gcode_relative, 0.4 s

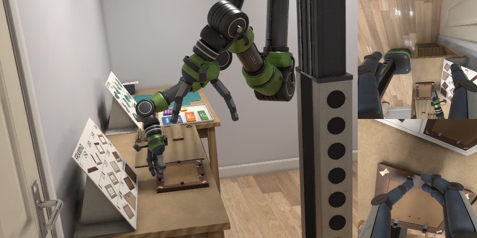R 506 -15 843, 5 0 -100, 41 -91 2, 14, tips 0 -16 145, 12 15 146, -12 15 147. L 358 497 1192, 2 2 -100, 99 -14 2, 126, tips 0 75 145, 12 -74 147, -12 -74 147. Base. Camera 451 1565 1502, -3 -96 -28, -99 6 -11

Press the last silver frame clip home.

T1 G91 G1 X0.5 Y-0.2 Z-4.2 A0.0 B0.0 C0.0 S14.6
